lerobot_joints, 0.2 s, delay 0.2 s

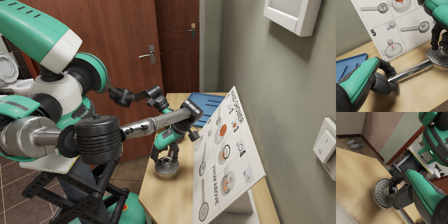R joints 108 16 -111 77 -52 102 40, 439 -67 47, 1 1 -100, -96 -27 -1, 35, tips 15 21 125, 24 72 125, 7 72 125, -10 42 60, -22 41 54. L joints 21 39 -23 130 36 -77 46, 451 107 19, -3 -34 -94, -100 9 0, 19, tips 15 -30 125, 25 -63 126, 6 -64 125, -10 -43 56, -22 -42 51. Torso joints 230. Base. Camera 558 -614 611, -15 83 -53, 99 13 -8
{"right_j1.pos": 107.9, "right_j2.pos": 16.2, "right_j3.pos": -111.4, "right_j4.pos": 77.0, "right_j5.pos": -52.5, "right_j6.pos": 102.1, "right_j7.pos": 40.3, "right_grip.pos": 37, "right_thumb_x.pos": 14.8, "right_thumb_y.pos": 21.5, "right_thumb_z.pos": 124.7, "right_index_x.pos": 23.9, "right_index_y.pos": 71.8, "right_index_z.pos": 125.1, "right_middle_x.pos": 6.7, "right_middle_y.pos": 72.0, "right_middle_z.pos": 125.4, "right_ring_x.pos": -10.2, "right_ring_y.pos": 41.9, "right_ring_z.pos": 59.8, "right_little_x.pos": -22.2, "right_little_y.pos": 41.1, "right_little_z.pos": 54.4, "left_j1.pos": 20.6, "left_j2.pos": 38.9, "left_j3.pos": -22.7, "left_j4.pos": 130.0, "left_j5.pos": 36.2, "left_j6.pos": -77.3, "left_j7.pos": 45.6, "left_grip.pos": 20, "left_thumb_x.pos": 15.4, "left_thumb_y.pos": -29.6, "left_thumb_z.pos": 124.7, "left_index_x.pos": 24.5, "left_index_y.pos": -63.2, "left_index_z.pos": 125.7, "left_middle_x.pos": 6.2, "left_middle_y.pos": -63.8, "left_middle_z.pos": 124.9, "left_ring_x.pos": -10.2, "left_ring_y.pos": -42.9, "left_ring_z.pos": 55.8, "left_little_x.pos": -21.9, "left_little_y.pos": -41.8, "left_little_z.pos": 50.8, "t1.pos": 230.2, "forward.pos": 0.0, "left.pos": 0.0, "turn_left.pos": 0.0}

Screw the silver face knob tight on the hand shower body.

{"right_j1.pos": 111.1, "right_j2.pos": 11.4, "right_j3.pos": -112.7, "right_j4.pos": 87.5, "right_j5.pos": -72.5, "right_j6.pos": 107.9, "right_j7.pos": 5.7, "right_grip.pos": 37, "right_thumb_x.pos": 14.9, "right_thumb_y.pos": 21.0, "right_thumb_z.pos": 124.7, "right_index_x.pos": 23.9, "right_index_y.pos": 71.9, "right_index_z.pos": 125.1, "right_middle_x.pos": 6.7, "right_middle_y.pos": 72.2, "right_middle_z.pos": 125.4, "right_ring_x.pos": -10.1, "right_ring_y.pos": 39.4, "right_ring_z.pos": 64.0, "right_little_x.pos": -21.6, "right_little_y.pos": 39.6, "right_little_z.pos": 59.3, "left_j1.pos": 20.5, "left_j2.pos": 38.9, "left_j3.pos": -22.7, "left_j4.pos": 129.9, "left_j5.pos": 36.2, "left_j6.pos": -77.2, "left_j7.pos": 45.5, "left_grip.pos": 4, "left_thumb_x.pos": 17.3, "left_thumb_y.pos": -46.7, "left_thumb_z.pos": 119.6, "left_index_x.pos": 22.3, "left_index_y.pos": -52.3, "left_index_z.pos": 122.5, "left_middle_x.pos": 5.6, "left_middle_y.pos": -57.8, "left_middle_z.pos": 122.3, "left_ring_x.pos": -10.7, "left_ring_y.pos": -42.5, "left_ring_z.pos": 55.9, "left_little_x.pos": -21.3, "left_little_y.pos": -41.4, "left_little_z.pos": 51.2, "t1.pos": 230.3, "forward.pos": 0.0, "left.pos": 0.1, "turn_left.pos": 0.0}
